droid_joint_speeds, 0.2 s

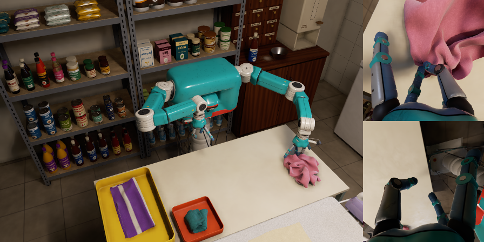R joints 88 57 -65 135 101 -91 -25, 302 -157 152, 0 0 -100, -53 85 0, 36, tips 0 -25 123, 92 0 112, 0 24 123, -96 0 109. L joints 71 55 -62 72 -96 89 31, 564 338 56, 0 0 -100, 100 0 0, 0, tips 0 8 125, 84 0 118, 0 -4 127, -80 0 120. Torso joints 396. Base. Camera 1444 -677 1307, -72 26 -64, 36 93 -2

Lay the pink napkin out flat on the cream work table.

[0.00, 0.00, 0.00, 0.00, 0.00, 0.00, 0.00, 0.71, 0.000, 0.000, 0.000, 0.000, 0.000, 0.000, 0.000, 0.000, 0.000, 0.000, 0.000, 0.000, 0.01, 0.00, 0.00, 0.01, 0.00, 0.01, 0.01, 1.00, 0.000, 0.000, 0.000, 0.000, 0.000, 0.000, 0.000, 0.000, 0.000, 0.009, 0.000, 0.004, 0.000, 0.000, 0.000, 0.00]
